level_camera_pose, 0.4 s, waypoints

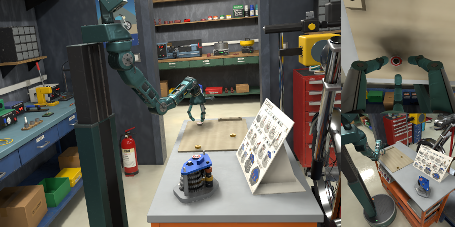R 124 579 2161, 0 100 -1, -57 -1 -82, 52, tips 0 -34 152, 30 17 152, -29 17 153. Base. Camera 633, -2 24 97, 100 9 0
R531645790500600499443499418052t500500500i500500500m500500500 B500500500

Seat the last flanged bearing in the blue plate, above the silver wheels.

R531645792500600500443500418051
